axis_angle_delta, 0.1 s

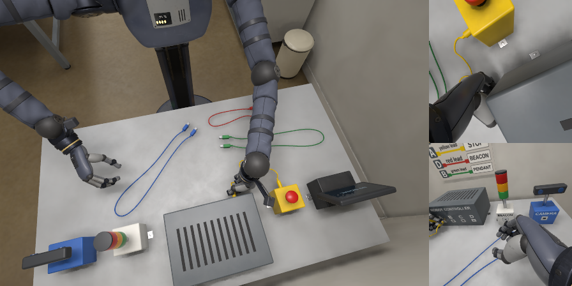R 496 -302 134, 18 67 -72, 97 -26 0, 26, tips 15 26 124, 21 67 125, 4 68 125, -12 68 122, -28 70 109. L 658 49 39, 9 -70 -71, 5 -71 70, 2, tips 17 -35 106, 19 -57 107, 7 -45 63, -10 -43 56, -22 -42 51. Base. Camera 758 -65 826, -36 13 -92, 29 96 2

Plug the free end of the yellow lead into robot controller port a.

right position: 0.1 0.0 0.0; gripper: 2.6; thumb: 0.0 -0.1 0.0; index: 0.0 0.0 0.1; middle: 0.0 0.0 0.0; little: 0.0 -0.1 0.0
left position: 0.6 0.1 0.1; rotation: 0.25 -0.64 -0.72 0.1; gripper: 0.0; thumb: 0.3 -1.6 -0.9; index: 0.3 1.5 -1.0; middle: 0.0 0.0 0.0; ring: 0.0 0.1 0.0; little: 0.0 0.0 0.0
base: 0.0 0.0 0.0
